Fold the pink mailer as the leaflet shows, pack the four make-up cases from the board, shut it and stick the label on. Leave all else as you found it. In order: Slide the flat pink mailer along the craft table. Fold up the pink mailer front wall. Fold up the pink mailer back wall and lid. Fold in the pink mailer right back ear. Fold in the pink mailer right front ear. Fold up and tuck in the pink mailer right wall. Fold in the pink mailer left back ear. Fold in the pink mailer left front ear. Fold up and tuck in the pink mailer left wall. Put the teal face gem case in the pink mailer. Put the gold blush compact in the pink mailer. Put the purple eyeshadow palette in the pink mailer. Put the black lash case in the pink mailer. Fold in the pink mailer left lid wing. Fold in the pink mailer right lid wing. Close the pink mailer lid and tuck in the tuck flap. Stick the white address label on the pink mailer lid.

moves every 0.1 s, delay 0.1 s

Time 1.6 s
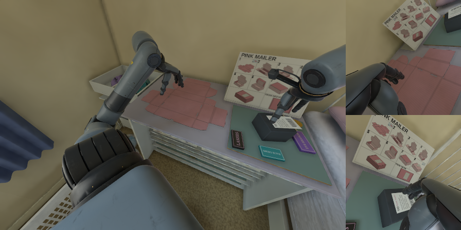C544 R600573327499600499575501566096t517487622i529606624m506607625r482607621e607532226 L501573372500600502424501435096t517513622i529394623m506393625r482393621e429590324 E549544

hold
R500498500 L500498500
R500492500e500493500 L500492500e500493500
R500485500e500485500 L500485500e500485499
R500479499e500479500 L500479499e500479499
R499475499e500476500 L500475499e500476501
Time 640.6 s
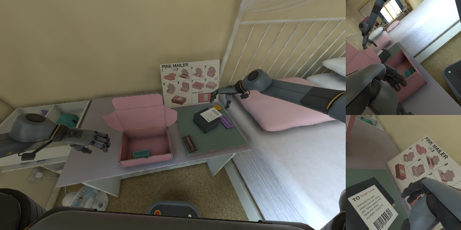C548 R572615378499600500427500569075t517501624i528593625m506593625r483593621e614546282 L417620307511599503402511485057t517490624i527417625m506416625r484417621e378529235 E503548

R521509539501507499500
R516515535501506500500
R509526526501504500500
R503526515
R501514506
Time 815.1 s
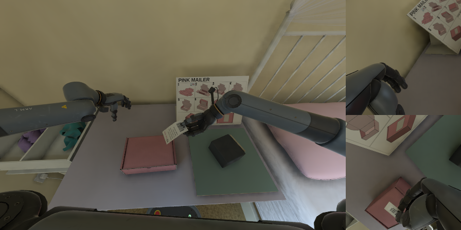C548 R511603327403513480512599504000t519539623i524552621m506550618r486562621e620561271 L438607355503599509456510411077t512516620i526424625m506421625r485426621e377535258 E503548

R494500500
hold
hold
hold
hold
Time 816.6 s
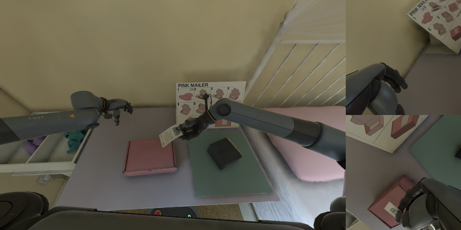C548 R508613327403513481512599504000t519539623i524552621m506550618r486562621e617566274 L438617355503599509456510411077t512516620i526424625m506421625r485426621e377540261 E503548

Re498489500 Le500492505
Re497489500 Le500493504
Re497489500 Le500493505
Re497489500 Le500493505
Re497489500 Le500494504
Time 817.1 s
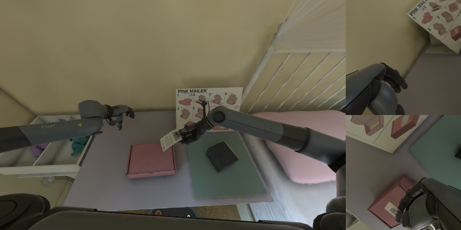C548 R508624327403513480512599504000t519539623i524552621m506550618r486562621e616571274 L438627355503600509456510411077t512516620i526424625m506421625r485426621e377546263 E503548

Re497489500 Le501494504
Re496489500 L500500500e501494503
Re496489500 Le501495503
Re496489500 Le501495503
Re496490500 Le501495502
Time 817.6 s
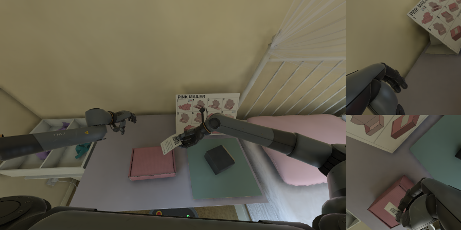C548 R508635327403513481512599504000t519539623i524552621m506550618r486562621e613576274 L438638355503600509456510411077t512516620i526424625m506421625r485426621e377554265 E503548

Re496489500 Le502496502
Re495489500 Le502496501
Re495489500 Le503496501
Re495489500 Le503496501
Re495489500 Le503496501
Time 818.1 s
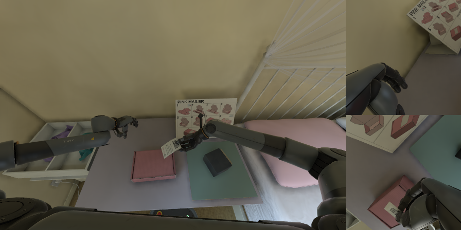C548 R508646327403513480512599504000t519539623i524552621m506550618r486562621e611582274 L438649355503600509456510411077t512516620i526424625m506421625r485426621e378562266 E503548

Re494489500 Le503496500
R500499500e494489500 Le504496500
Re494489500 L500499500e504496500
Re495491500 Le503497500
Re496494500 Le503498500
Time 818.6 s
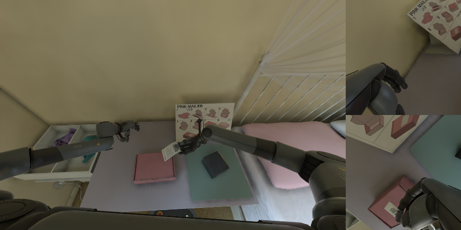C548 R508656327403513481512599504000t519539623i524552621m506550618r486562621e608587274 L438660355503600509456510411077t512516620i526424625m506421625r485426621e380571267 E503548

Re497495500 Le502498499
hold
Re499496500 Le501499500
hold
hold
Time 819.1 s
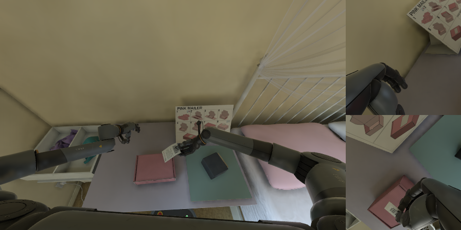C548 R508660327403513481512599504000t519539623i524552621m506550618r486562621e606588274 L438664355503600509456510411077t512516620i526424625m506421625r485426621e381574267 E503548

hold
hold
R491497498501503505500
R481496497503505511500
R478496496503506513500
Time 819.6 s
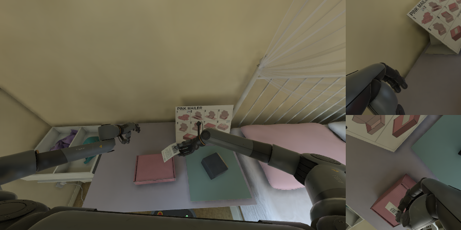C548 R506660327402508483507600505000t519539623i524552621m506550618r486562621e606589274 L438664355503600509456510411077t512516620i526424625m506421625r485426621e381574266 E503548

R479495496503506512500
R480495497503507511500
R482495497503507511500
R484494498503508511500
R485493498503509510500
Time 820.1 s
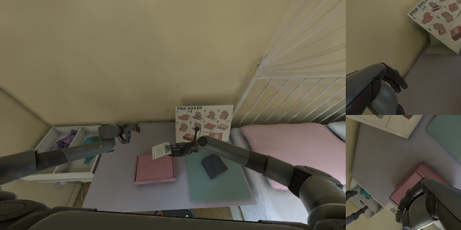C548 R495656326401487495487598512000t519539623i524552621m506550618r486562621e603597267 L438664355503600509456510411077t512516620i526424625m506421625r485426621e381574267 E503548

R486494498503509509500
R487494499503509509500
R488494500502509509500
R489494500501510509500
R490495500501510508500
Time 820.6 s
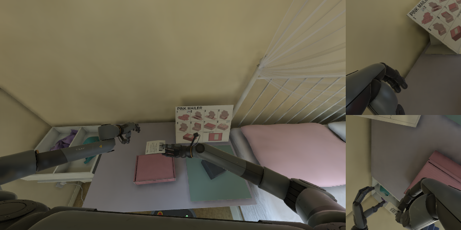C548 R488652327405470511473594520000t519539623i524552621m506550618r486562621e600604260 L438664355503599509456510411077t512516620i526424625m506421625r485426621e381574267 E503548

R491495500502510507500
R493495501501511507500
R493496501501512506500
R494497501500512506500
R495497501500511506500
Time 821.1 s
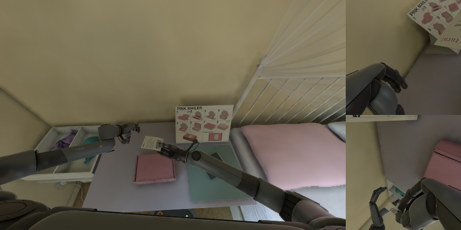C548 R483649328414458528466590528000t519539623i524552621m506550618r486562621e596611253 L438664355503599509456510411077t512516620i526424625m506421625r485426621e381574267 E503548

R496497501500511505500e493504492
R496498501499512504500
R497499502499513503500e498499505
R497500501499512503500e498500506
R498500500498512503500e497500505
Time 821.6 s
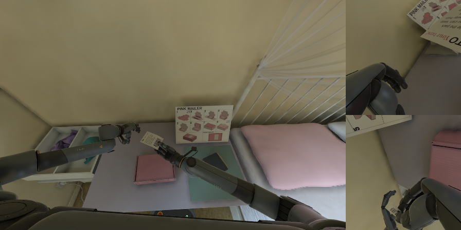C548 R482649330426452547466587535000t519539623i524552621m506550618r486562621e592614250 L438664355503599509456510411077t512516620i526424625m506421625r485426621e382574267 E503548

R499501499497512502500e494502501
R499502499497512501500e493504499
R499503499497513501500e491506497
R499504499496513501500
R500505498495512500500
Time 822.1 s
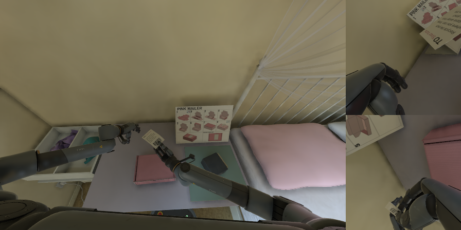C548 R482650330440453565472588538000t519539623i524552621m506550618r486562621e589615250 L438665355503599509456510411077t512516620i526424625m506421625r485426621e382574267 E503548

R500505497495512500500
R500505497495512500500
R499506496495512499500
R500506495495511498500
R500506494494511498500
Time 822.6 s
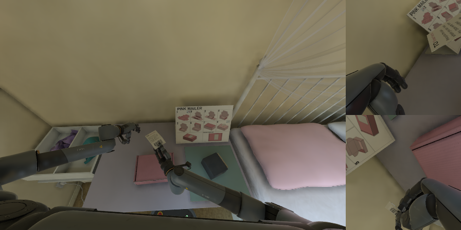C548 R482653329456460580481592535000t519539623i524552621m506550618r486562621e582619246 L438664355503599509456510411077t512516620i526424625m506421625r485426621e382574267 E503548

R499507493493511498500
R499508492492511497500
R499508491492511497500
R498508490492510497500
R497508488491510497500
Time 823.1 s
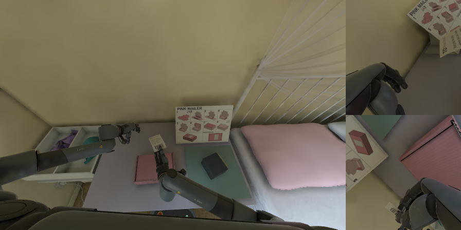C548 R482658326472474592492596525000t519539623i524552621m506550618r486562621e575622241 L438664355503599509456510411077t512516620i526424625m506421625r485426621e382574267 E503548

R497508488491510496500
R497508487491509496500e483503494
R497507486490508496500
R497508485489508496500
R496507484489508496500
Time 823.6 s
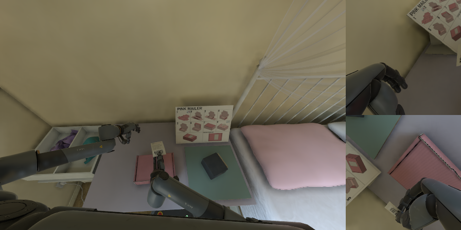C548 R481663319487492599502600508000t519539623i524552621m506550618r486562621e565624237 L438665355503599509456510411077t512516620i526424625m506421625r485426621e382574267 E503548

R495506483489508496500
R495506482489507495500
R494506481488507495500
R494505480487506495500
R494503481488505496500e482499495
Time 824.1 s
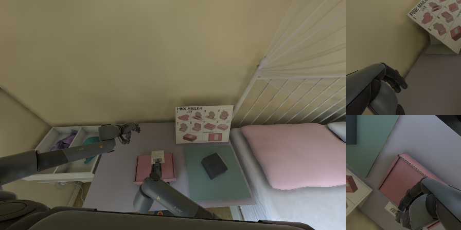C548 R479668309500514599510598486000t519539623i524552621m506550618r486562621e555625232 L438665355503599509456510411077t512516620i526424625m506421625r485426621e382574267 E503548

R496502488493503497500e489499499
hold
R500500500500501500500
hold
hold
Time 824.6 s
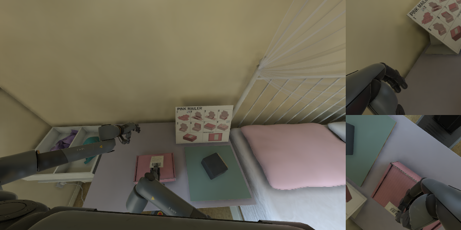C548 R478669305505523597513596477000t519539623i524552621m506550618r486562621e549625230 L438665355503599509456510411077t512516620i526424625m506421625r485426621e382574267 E503548

Lt514500501i499507500m500507500r500504500
Lt518502500m500510500
Lt518502499
Lt518502498
Lt518502497
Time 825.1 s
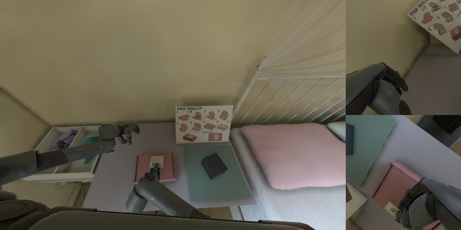C548 R478669305505523597513596477000t519539623i524552621m506550618r486562621e549625230 L438665355503599509456510411070t531517620i526431625m506430625r485430621e382574267 E503548

Lt518501496
Lt518500495
Lt518499495
Lt517498494
Lt517498493
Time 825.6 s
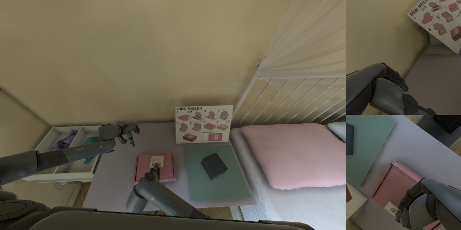C548 R478669305505523597513596477000t519539623i524552621m506550618r486562621e549625230 L438665355503599509456510411070t561517613i526431625m506431625r485430621e382574267 E503548

Lt516498492
Lt516497491
L500500499t515497490
R500501500 L503500494499499500500t515496489
R501502500 L507501489497498500500t514496489
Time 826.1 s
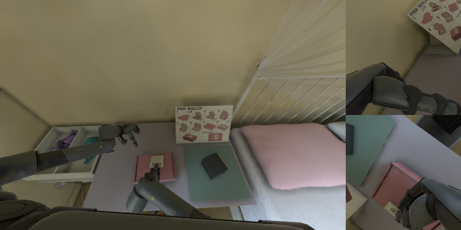C548 R478669305505523597513596477000t519539623i524552621m506550618r486562621e549625230 L438665355503600509456510411066t587513599i526431625m506431625r485430621e382574266 E503548

R501502500 L509502487497497500500t513495488
R501503500500499500500 L508502487497497500500t512495487
L509502486497497500500t512495487
R501502501501500499500 L508502486497497500500t511494486
R500503501501500499500 L508502486497498500500t510494486
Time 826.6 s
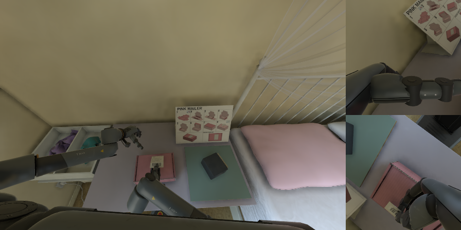C548 R478670305504523597513596477000t519539623i524552621m506550618r486562621e550625230 L442666348503600504461505408057t607505579i526431625m506431625r485430621e381575264 E503548

R500503500 L508501487497498500500t509494485
R500502500 L509501487497497500500t508493485
R501502500500499500500 L510502486497497500500t507492485
R501502500 L509502487497498500500t506492485
R501503500 L508502487496498500500t505492484
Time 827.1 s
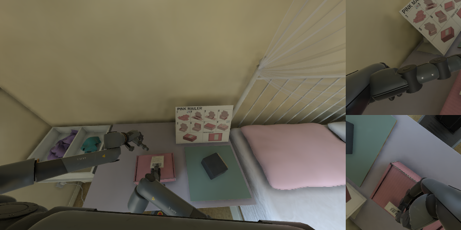C548 R478672305504522598514596478000t519539623i524552621m506550618r486562621e550625230 L447667340503600499466500406047t621494555i526431625m506431625r485430621e381576262 E503548

R500503501501500499500 L508502486496497500500t503493486
R500503501 L508502486497497500500t502496491
R500502500 L508502487497497500500
R501502500 L508501487497498500500
R501503500500499500500 L508501487497498500500
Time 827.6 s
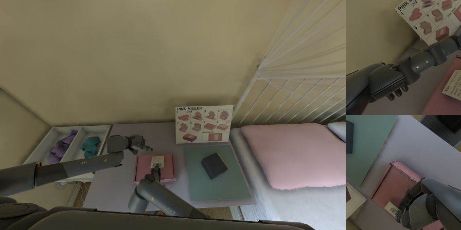C548 R478673306504521598515597479000t519539623i524552621m506550618r486562621e550625231 L451667333503600493470494405039t625487539i526431625m506431625r485430621e381578261 E503548

L508502487497498501500
R500501500 L505502492498498500500
hold
L500500500500500500500
hold
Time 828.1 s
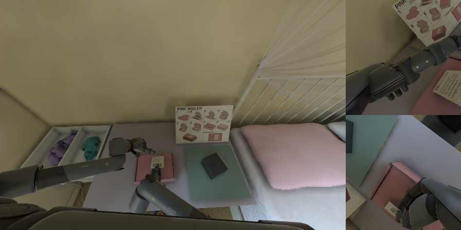C548 R478674306503521598515597479000t519539623i524552621m506550618r486562621e550625231 L454668328503599489473491404039t625486539i526431625m506431625r485430621e381579260 E503548

hold
R500502500 L500499500
R499504501
R499505501
R500505500
R500504500
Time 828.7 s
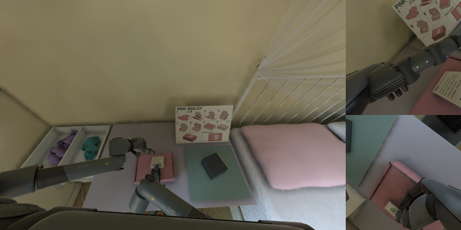C548 R478675306503521598515597479000t519539623i524552621m506550618r486562621e549625231 L454668329503599489473491404039t625486539i526431625m506431625r485430621e381579260 E503548

hold
hold
hold
R501500499 L507501498499498500500
L514501497497495500500
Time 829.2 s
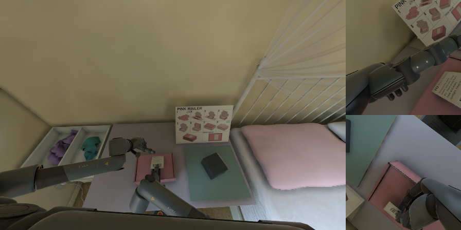C548 R478676306503521598515597479000t519539623i524552621m506550618r486562621e549625231 L454668328503599489473490404039t625486539i526431625m506431625r485430621e381579260 E503548

L517501496497494501500e507510508
L517502496497495501500
R500500499 L516502497497495500500
L515501497497494500500
L516501496497494501500
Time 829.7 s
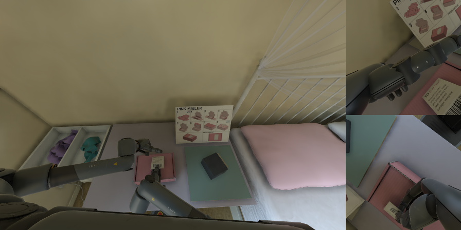C548 R478676306503521598515597479000t519539623i524552621m506550618r486562621e549625231 L462669326504599484483485403039t625486539i526431625m506431625r485430621e385584263 E503548

L517501495497495501500
L517502496498495500500
R500500499 L516502496498495500500
L515503496497494501500
L514504496497494501500
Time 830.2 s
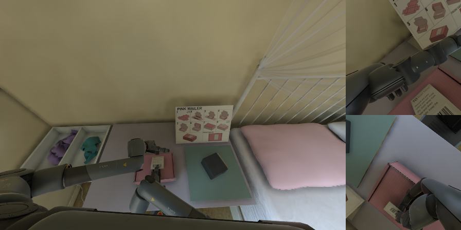C548 R478676305503521598515597479000t519539623i524552621m506550618r486562621e549625231 L471670324505598480494480402039t625486539i526431625m506431625r485430621e390592266 E503548

L514506496497495500500
L513508496497495500500
R501499499 L513509496497494500500
L512509496498495500500
R500500499 L508512496499497500500
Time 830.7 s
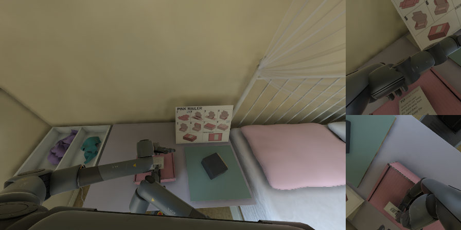C548 R478676305503521598515597479000t519539623i524552621m506550618r486562621e549625230 L478674322507596474504474403039t625486539i526431625m506431625r485430621e397599267 E503548

L504513497
L501509498e502502501
L500503499
hold
hold
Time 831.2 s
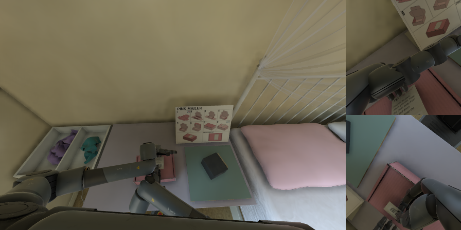C548 R478676305503521598515597479000t519539623i524552621m506550618r486562621e549625230 L480678321507596474506474404039t625486539i526431625m506431625r485430621e400601268 E503548

L500501500
L501504500
L502505500499500499500
L501505500
L501505500
L501506500
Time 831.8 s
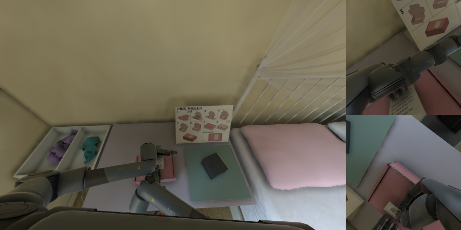C548 R478676305503521598515597479000t519539623i524552621m506550618r486562621e549625230 L480680321508596473506473404039t625486539i526431625m506431625r485430621e400602268 E503548

L500505500
L500503500
L500503500
hold
L500502500
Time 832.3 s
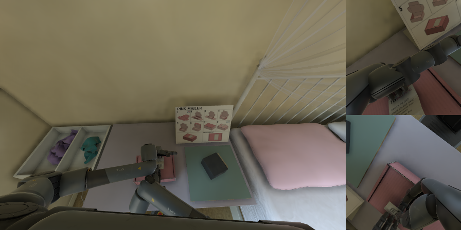C548 R478676305503521598515597479000t519539623i524552621m506550618r486562621e549625230 L481682321508596473506473404039t625486539i526431625m506431625r485430621e401603267 E503548

L500502500
hold
L500502499m500498500
Lm500497500
L500500500m500496501
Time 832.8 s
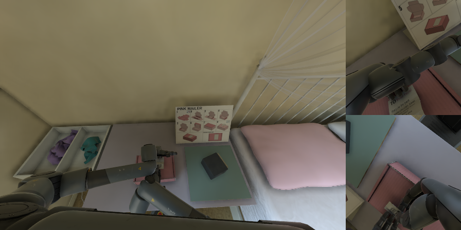C548 R478676305503521598515597479000t519539623i524552621m506550618r486562621e549625230 L481683321508596474506473404038t625486539i526431625m506432624r485430621e401603267 E503548

Lm500495502
Lm500495502
Lm500497502
Lm500498502
Lm500501501
Lm500502501
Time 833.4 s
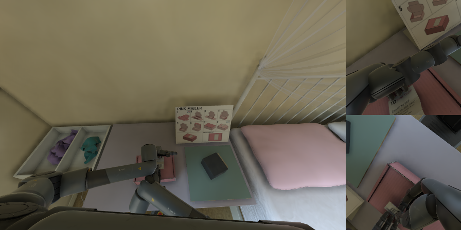C548 R478676305503521598515597479000t519539623i524552621m506550618r486562621e549625230 L481683321508596474506473404040t625486539i526431625m506429625r485430621e401603267 E503548

L500500499m500503499
L500499499m500503498
R500500501 L499498500
R500500502 L498497501m500499500
R500500503 L499497501
